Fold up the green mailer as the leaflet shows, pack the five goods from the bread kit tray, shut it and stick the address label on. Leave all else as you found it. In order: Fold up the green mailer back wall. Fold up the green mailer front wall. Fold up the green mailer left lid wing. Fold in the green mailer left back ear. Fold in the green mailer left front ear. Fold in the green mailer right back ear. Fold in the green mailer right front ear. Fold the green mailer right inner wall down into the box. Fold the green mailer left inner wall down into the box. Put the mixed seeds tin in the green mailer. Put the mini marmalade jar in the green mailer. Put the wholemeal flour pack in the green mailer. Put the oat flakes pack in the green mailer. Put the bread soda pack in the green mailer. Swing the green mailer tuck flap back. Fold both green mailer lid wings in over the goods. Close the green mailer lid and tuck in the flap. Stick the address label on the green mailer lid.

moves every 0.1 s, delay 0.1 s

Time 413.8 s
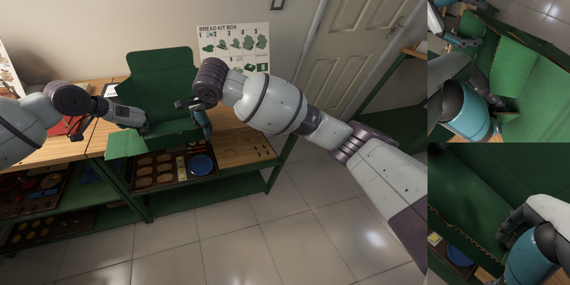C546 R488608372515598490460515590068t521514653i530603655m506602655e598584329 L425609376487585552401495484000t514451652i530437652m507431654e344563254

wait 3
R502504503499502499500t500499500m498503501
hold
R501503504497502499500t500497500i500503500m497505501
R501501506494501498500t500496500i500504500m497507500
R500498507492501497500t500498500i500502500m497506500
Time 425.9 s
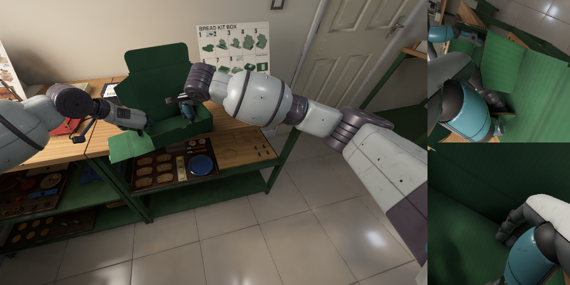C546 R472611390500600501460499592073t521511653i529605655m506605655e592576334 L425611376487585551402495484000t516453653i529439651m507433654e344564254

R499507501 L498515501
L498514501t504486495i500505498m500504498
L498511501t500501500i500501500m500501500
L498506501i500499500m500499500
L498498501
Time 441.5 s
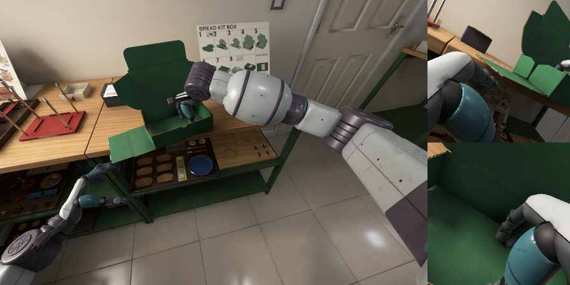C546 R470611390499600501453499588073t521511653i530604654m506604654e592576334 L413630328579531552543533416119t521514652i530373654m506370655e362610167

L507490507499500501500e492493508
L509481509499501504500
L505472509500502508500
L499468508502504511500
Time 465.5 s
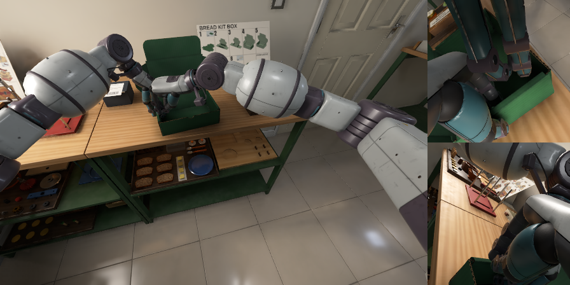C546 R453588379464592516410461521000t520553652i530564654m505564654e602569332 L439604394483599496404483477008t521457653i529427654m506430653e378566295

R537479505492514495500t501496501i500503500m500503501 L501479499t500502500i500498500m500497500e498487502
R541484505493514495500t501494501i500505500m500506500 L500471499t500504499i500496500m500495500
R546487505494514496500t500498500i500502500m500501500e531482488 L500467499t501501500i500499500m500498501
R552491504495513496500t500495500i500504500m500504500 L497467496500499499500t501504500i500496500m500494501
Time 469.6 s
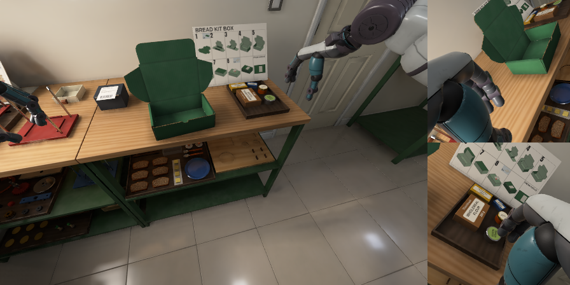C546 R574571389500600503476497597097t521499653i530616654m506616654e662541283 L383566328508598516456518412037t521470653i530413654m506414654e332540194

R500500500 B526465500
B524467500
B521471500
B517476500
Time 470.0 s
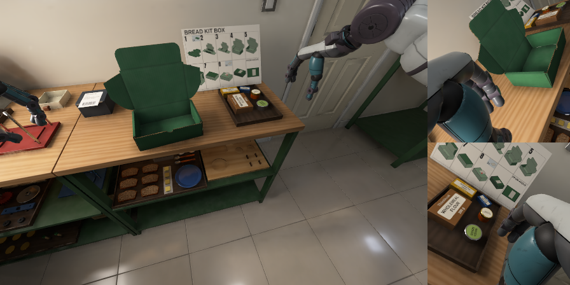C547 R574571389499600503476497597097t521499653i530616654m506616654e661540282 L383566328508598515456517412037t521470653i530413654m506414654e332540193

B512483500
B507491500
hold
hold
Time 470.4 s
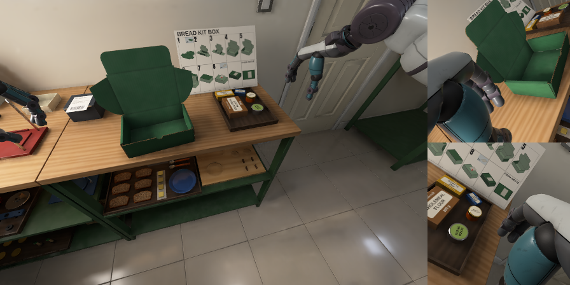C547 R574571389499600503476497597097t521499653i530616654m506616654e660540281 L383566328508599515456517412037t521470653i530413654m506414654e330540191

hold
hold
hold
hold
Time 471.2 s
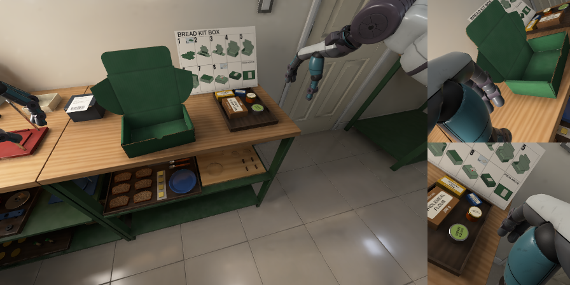C546 R574571389499600503476497597097t521499653i530616654m506616654e660541281 L383566328508598516456518412037t521470653i530413654m506414654e331540192

R493506506500494499500t501505500i500497500m500499500
R487510510500490499500t500502500i500498500m500499500
R481515514500487498500t500502500i500498500m500499500
R478517517501484498500t500508501i500494501m500496500
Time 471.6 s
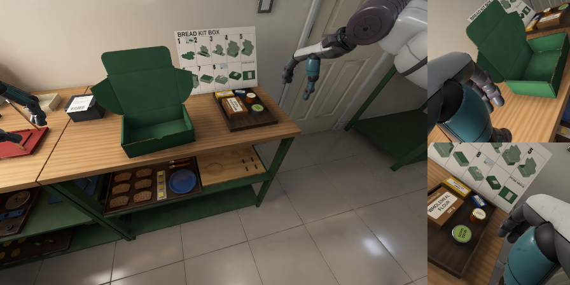C546 R571573391500600503469497595092t522502653i530614654m506615654e659542284 L383566328508598516456518412037t521470653i530413654m506414654e331540192

R477519518501483497500t500502500i500498500m500499500
R477519517501482498500t500504500i500496500m500496500
R477519516501482498500t500502500i500497500m500495500
R478518516501483498500t500504500i500495500
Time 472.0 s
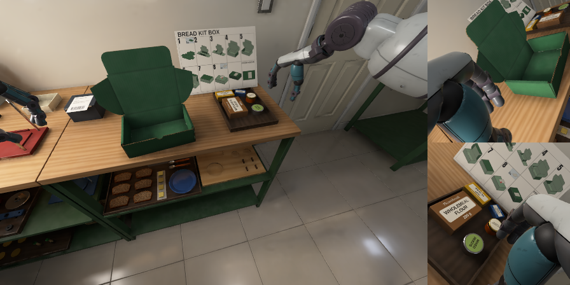C546 R561581398503600504445498584084t522506653i530610655m506612654e652547295 L383566328508598516456517412037t521470653i530413654m506414654e331540192

R478518516501483498500t500504500i500496500m500495500
R478520515501483498500t500503500i500496500m500495500
R480523513501485498500t500501500i500499500m500499500e484508518
R484527511500487499500t500508500i500494500m500497500
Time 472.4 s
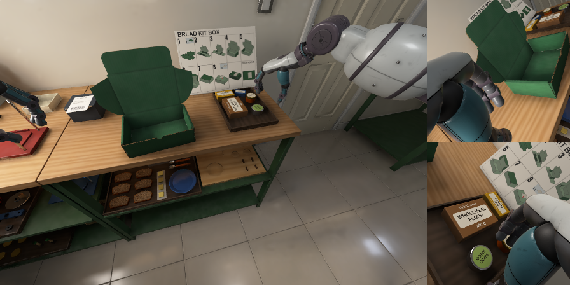C546 R553589405505600506427499568074t522510653i530605655m506605654e645551303 L383566328508598516456517412037t521470653i530413654m506414654e331540192

R489530509500490499500t499500500i500499500m500499500
R492533507500492500500t500501500i500499500
R495530505501495500500i500502500m500499500
R498525503501497500500
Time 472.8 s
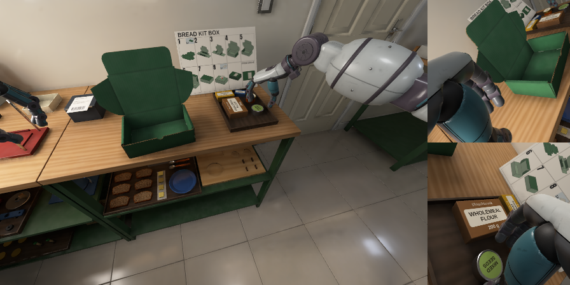C546 R548601408505600507418501558071t521512653i530603655m506604654e641557306 L383566328508598516456517412037t521470653i530413654m506414654e331540192

R500520501
R500515500
R500510500
R500505501
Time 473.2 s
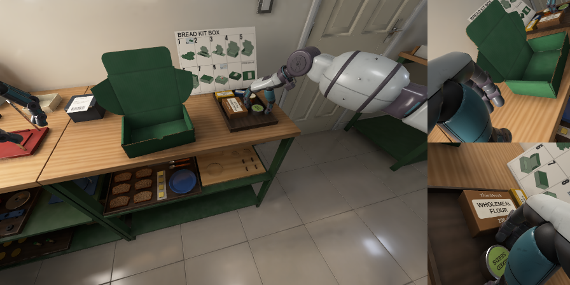C546 R548609409505600507417500556071t521513653i530603655m506604654e641559306 L383566328508598516456518412037t521470653i530413654m506414654e331540192

hold
hold
hold
hold
hold
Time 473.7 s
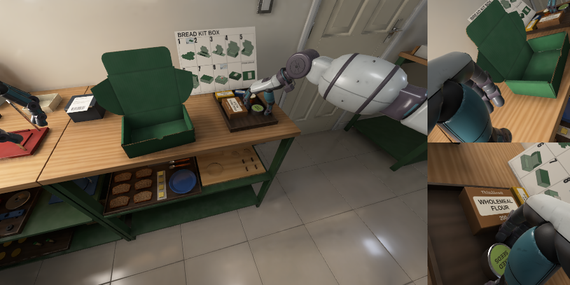C546 R548610409505600508417500556071t521513653i530603655m506604654e641559306 L383566328508598516456518412037t521470653i530413654m506414654e331540192

R499500499
hold
Ri501501500
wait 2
Rt500503500i500497500m500497500
Rt500507500i500493500m500493500
Rt500510500i500490500m500490500
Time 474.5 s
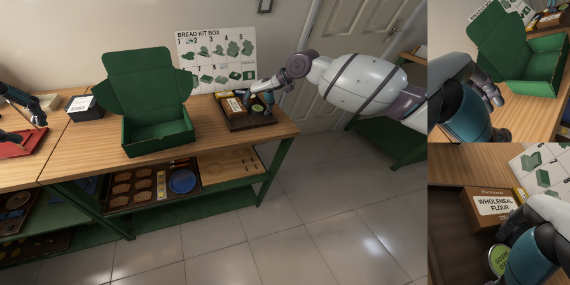C546 R548610409505600508417500556070t521513653i530603655m506603654e641559306 L383566328508598516456518412037t521470653i530413654m506414654e331540192

Rt500511500i500489500m500489500
Rt500510500i500489500m500489500
Rt500498500i500495500m500499500
Rt500501499i500499499m500499499
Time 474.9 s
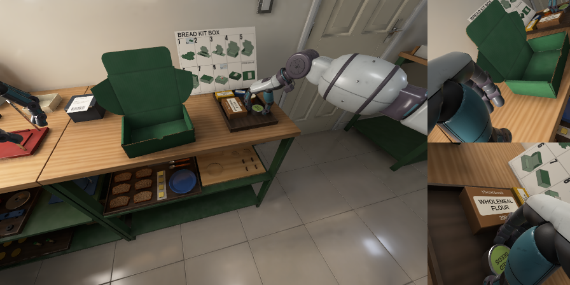C546 R548610409505600508417500556049t522522654i530591655m506593655e641559306 L383566328508598516456518412037t521470653i530413654m506414654e331540192

Rt500507499i500497499m500498499
Rt501514498i499494499m500496499
Rt501515498i499492499m500495499
Rt501515498i499491499m500493499
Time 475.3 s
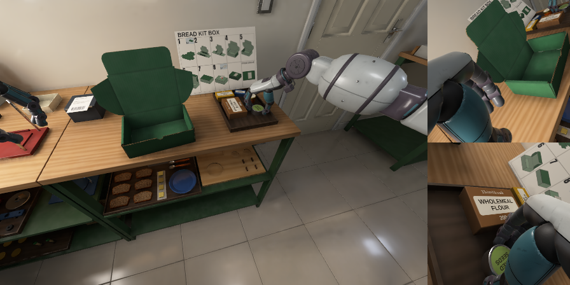C546 R548610409505600508417500556048t522522653i530590654m506593655e641559306 L383566328508598516456518412037t521470653i530413654m506414654e331540192

hold
hold
hold
R500498500
R500496500
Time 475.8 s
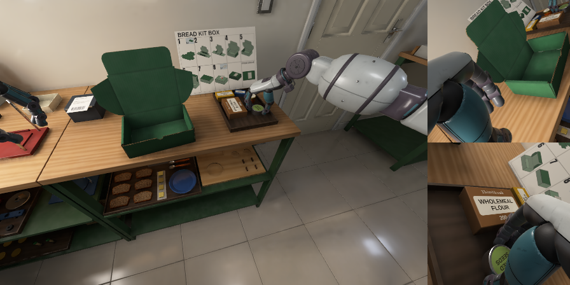C546 R548610409505600508417500556047t522523653i530589655m506592655e641559306 L383566328508598516456518412037t521470653i530413654m506414654e331540192

R500490499e501494501
R500484499
R499476499
R496472498
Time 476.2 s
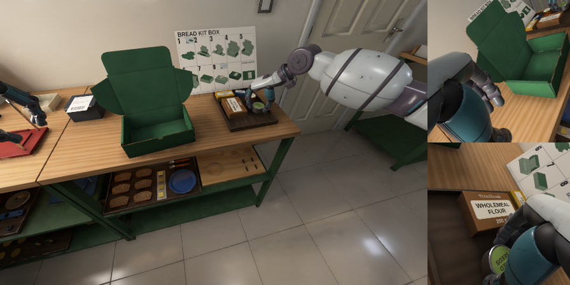C546 R548603409505600508417500556047t522523653i530589655m506592655e641556306 L383566328508598516456518412037t521470653i530413654m506414654e331540192

R488472493
R480475487499499500500
R471478483500498500500t500515497i500492498e494493508
R466482482500498500500
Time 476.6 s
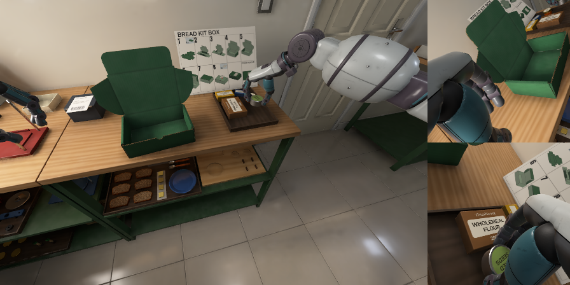C546 R542594405505600507417500556047t522523653i530589655m506592655e640555308 L383566328508598516456517412037t521470653i530413654m506414654e331540192

R462482480500498500500
R461483478499498500500
R459486479500498500500e486497515
R456491480500497500500
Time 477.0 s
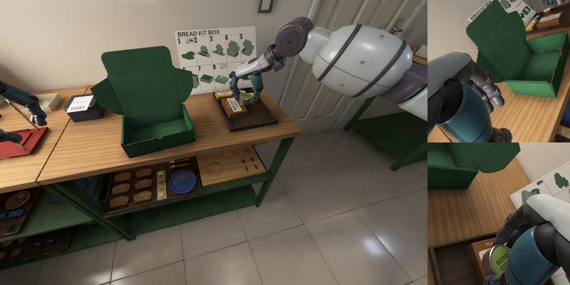C546 R525586396505600508415500553047t521523653i530589654m506592655e635552314 L383566328508598516456517412037t521470653i530413654m506414654e331540192

R454497481499497501500
R452499482499497501500
R452501482500497500500e474503519
R451499482500497500500
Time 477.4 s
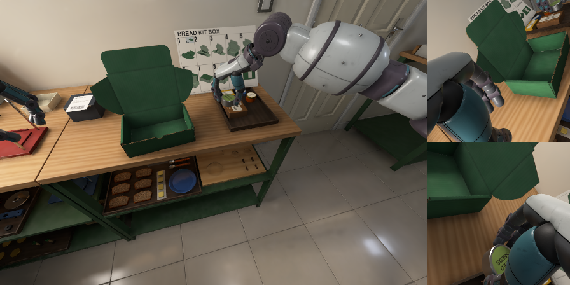C546 R509585389504600507414500550047t521523653i530589654m506592655e628553319 L383565327508598515456517412037t521470653i530413654m506414654e331540192

R450498482500497501500
R449501482500497500500e467504521
R450501482501497500500
R450500482501497500500
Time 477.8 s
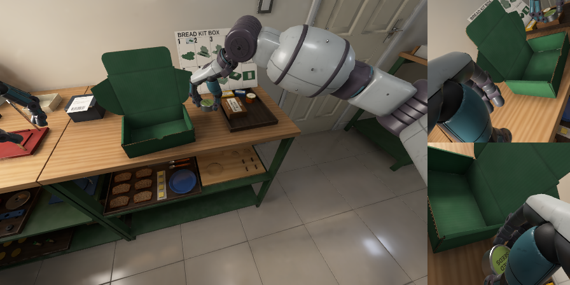C546 R486586382504600508411500546047t521523653i530589654m506592655e612556330 L383566328508598516456517412037t521470653i530413654m506414654e331540192

R452499481500497501500e465501519
R454498482500497501500
R458503483500497500500
R461510485
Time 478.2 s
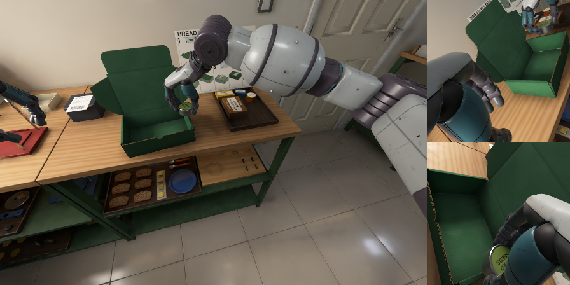C546 R468585374504600508410500543047t521523653i530589654m506592655e599555337 L383565327508598515456517412037t521470653i530413654m506414654e331540192

R471519488500499500500
R481525493
R490528496e495512499
R494529497
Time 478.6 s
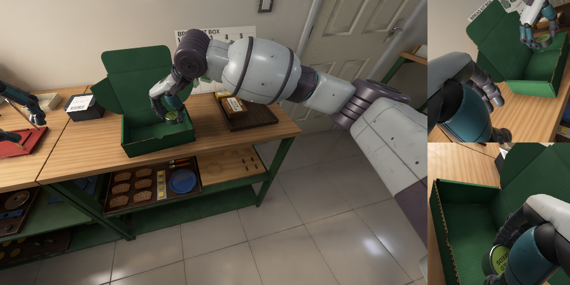C546 R459593371504600508409501542047t521523653i530589654m506592655e592559338 L383565328508598516456517412037t521470653i530413654m506414654e331540192

R498530499
R500531500
R500525501
R500518501
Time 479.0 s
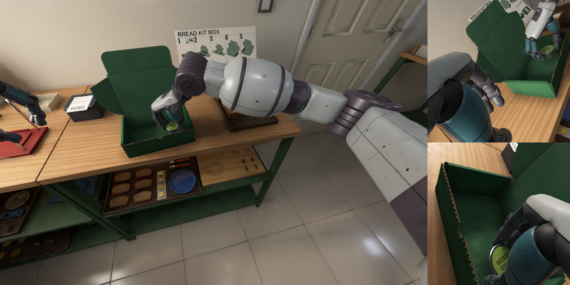C546 R458605371504600508409500542047t521523653i530589654m506592655e591565337 L383566328508598516456518412037t521470653i530413654m506414654e331540192

R500510501
R501505500
hold
hold
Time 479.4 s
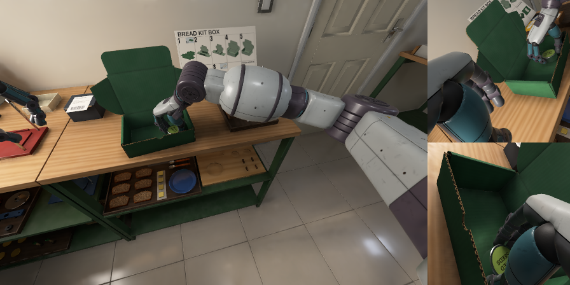C546 R458609371504600508409500542047t521523653i530589654m506592655e592568336 L383566328508598516456518412037t521470653i530413654m506414654e331540192

hold
R500501500
R500502500
R499503500
R499503500
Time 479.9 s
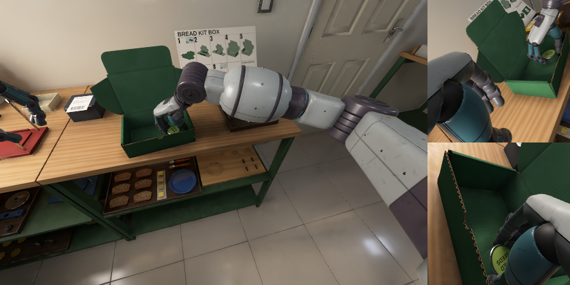C546 R458610371504600508409500542047t521523653i530589654m506592655e592568336 L383566328508598516456518412037t521470653i530413654m506414654e331540192

R499503500
R500503500
R500503500
hold
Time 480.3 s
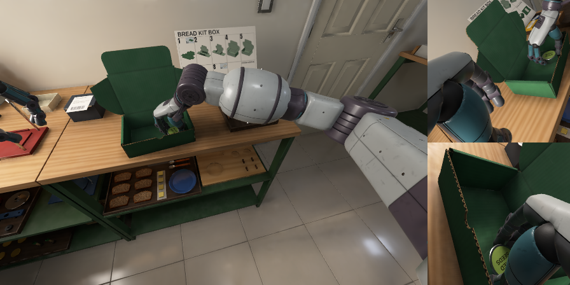C546 R458611371504600508409500542046t521523653i530589654m506592655e592569336 L383566328508598516456518412037t521470653i530413654m506414654e331540192

Rt499514498m501493498
hold
hold
hold
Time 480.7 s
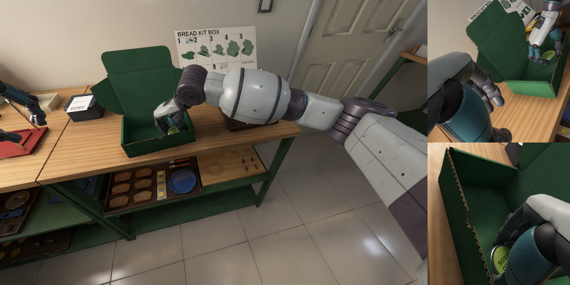C546 R458611371504600508409500542045t520524653i530587654m506591655e592569336 L383566328508598516456518412037t521470653i530413654m506414654e331540192

hold
R501501500
hold
hold
Rt501514498i500493499m500492498
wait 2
Rt501507499i500497499m500496499
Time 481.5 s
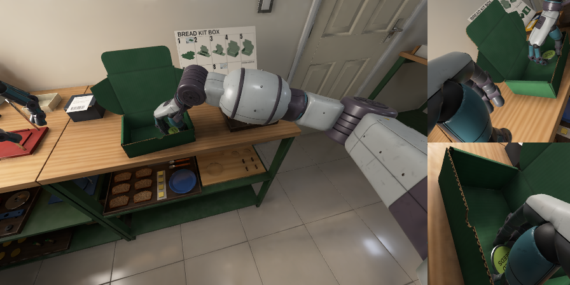C546 R458611371503600508409500542045t521524653i530587654m506591655e592569336 L383566328508598516456518412037t521470653i530413654m506414654e331540192

Rt499500500i499500500m501500500
R500500500t500499500i500501500m500501500
R500498500i500501500
R500497500t500499500i500501500m500501500
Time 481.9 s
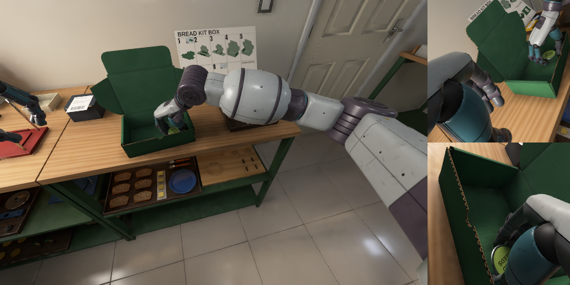C546 R458611371504600508409500542048t521522653i530589654m506593655e592569336 L383566328508598516456518412037t521470653i530413654m506414654e331540192

R499494500i500501500m500501500
R499487499t500497500i500504500m500504500e499491503
R499478499t500497500i500503500
R499469499
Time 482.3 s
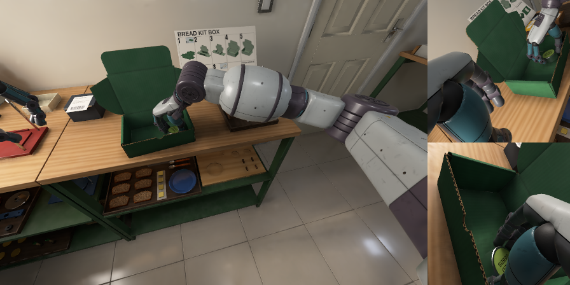C546 R458607371504600508409500542052t521521653i530591654m506595655e592568336 L383566328508598516456517412037t521470653i530413654m506414654e331540192

R500465500t500499500i500502500m500500499
R505463503t501501500i500503500m500499500
R509467505m500499500e505481502
R508479504
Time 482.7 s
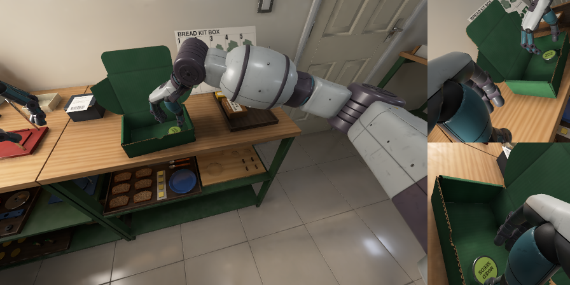C546 R459592372504600508409500542055t521520653i530594654m506596655e592560338 L383566328508598516456518412037t521470653i530413654m506414654e331540192

hold
hold
hold
hold
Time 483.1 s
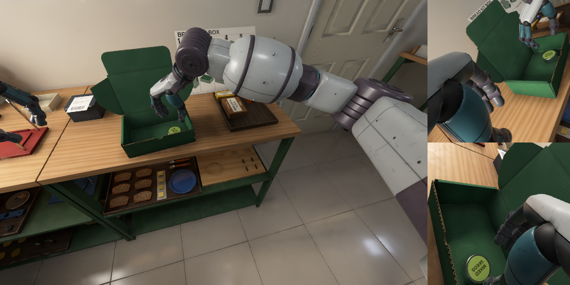C546 R460591372504600508409500542055t521520653i530595654m506596655e593558338 L383566328508598516456518412037t521470653i530413654m506414654e331540192

R516494508500499500500i500501500
R532489517t500499500m500501500
R544487526501499500500
R545491527i500501500e532492488
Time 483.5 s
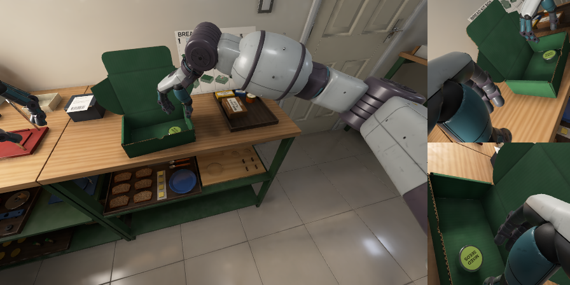C546 R468588376504600508409500541056t521520653i530596654m506596655e597558337 L383566328508598516456518412037t521470653i530413654m506414654e331540192

R546494527501499499500
R546496526501499499500
R546499527
R545502530500499500500e525497486
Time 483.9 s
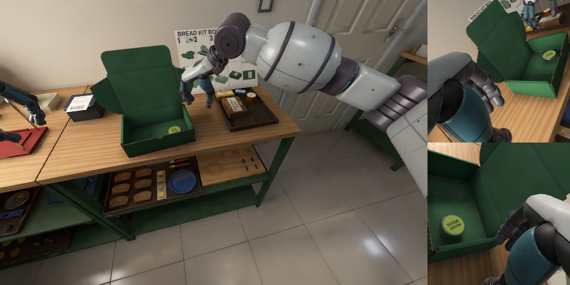C546 R486585387504599510408500540057t521519653i530596654m506597655e610555331 L383565327508598516456518412037t521470653i530413654m506414654e331540192

R544504533500499500500
R543504534501499499500t500499500i500501500m500501500
R543506533501499499500
R543504531501499499500e514498490
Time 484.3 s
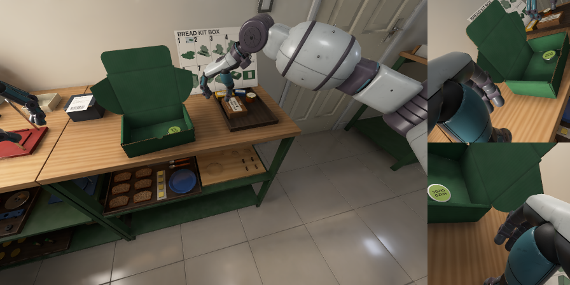C546 R504586400504599511408500538057t521519653i530597654m506597655e618555326 L383565327508598516456518412037t521470653i530413654m506414654e331540192

R543504530
R542503530501499500500t500499500i500501500
R541506530501499500500
R540505531501499499500e506498497
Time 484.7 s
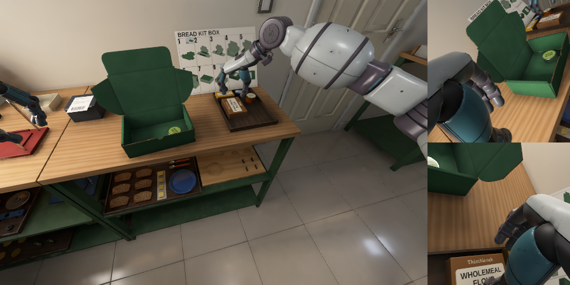C546 R521589412504599511407499536059t521518653i530597654m506598655e623555323 L383566328508598516456518412037t521470653i530413654m506414654e331540192

R541504531501499499500
R542504531501499499500m500501500
R536509528
R528516524
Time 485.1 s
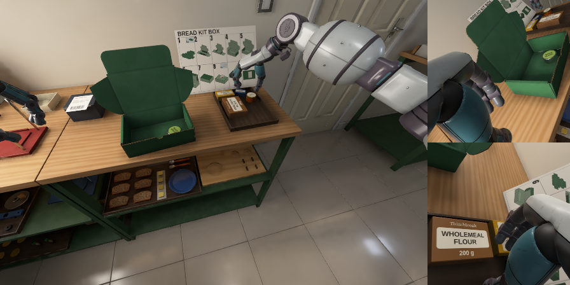C546 R539590425504599512406500535060t521518653i530598654m506598655e625555322 L383565327508598516456518412037t521470653i530413654m506414654e331540192

R517524518501499499500
R509529512e496507500
R503531506
R501526504
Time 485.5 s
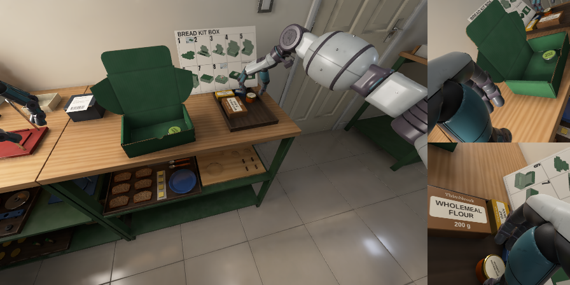C546 R544602431505599513406500534060t521518653i530598654m506598655e623559322 L383566328508598516456518412037t521470653i530413654m506414654e331540192

R500522501
R499514502
R500508501
R500504501
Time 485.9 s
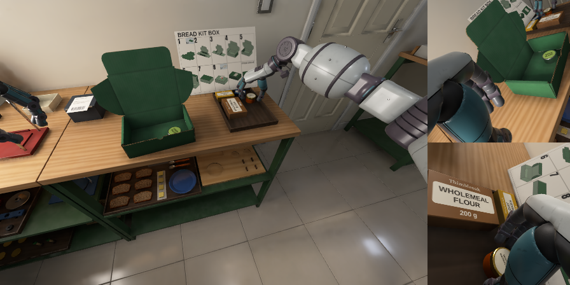C546 R544609432505599513406500534060t521518653i530598654m506598655e622562322 L383566328508598516456518412037t521470653i530413654m506414654e331540192

hold
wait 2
Rt500502500i500499501m500498500
Rt500505500i500495501m500494500
Rt500509500i500492500m500491500
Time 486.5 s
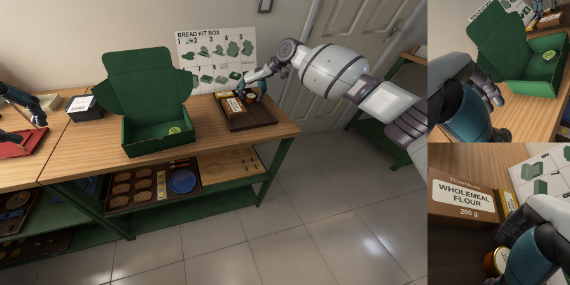C546 R544609432505599513406500534057t521519653i530597655m506596655e622562322 L383566328508598516456518412037t521470653i530413654m506414654e331540192

Rt500511500i500489500m500489500
Rt500511500i500489500m500489500
Rt500504500i500495500m500500499
Rt500497500i500495500m500501499
